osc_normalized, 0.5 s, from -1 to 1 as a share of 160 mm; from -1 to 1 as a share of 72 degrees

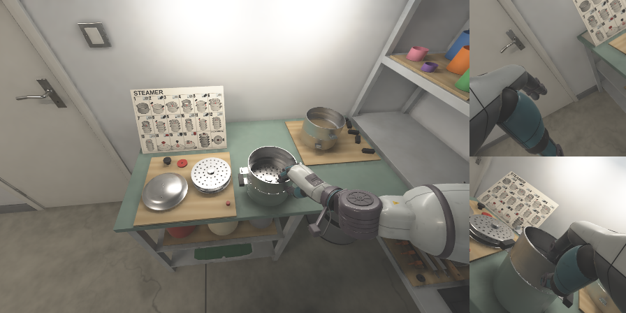R 526 -239 138, 43 12 -90, 86 26 44, 0, tips 22 49 153, 34 70 154, 10 69 155. L 498 665 263, 0 0 -100, -100 0 0, 119, tips 21 14 152, 30 -130 154, 6 -130 154. Base. Head -8 47. Camera 183 -11 684, 68 -9 -73, -14 -99 0

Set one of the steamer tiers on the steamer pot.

[0.000, 0.000, 0.000, 0.000, 0.000, 0.000, 0.76, -0.001, -0.078, 0.009, -0.002, 0.063, 0.006, 0.003, 0.073, 0.002, 0.000, 0.000, 0.000, 0.000, 0.000, 0.000, -1.00, 0.000, 0.000, 0.000, 0.000, 0.000, 0.000, 0.000, 0.000, 0.000, 0.000, 0.000, 0.000, 0.000, 0.000]
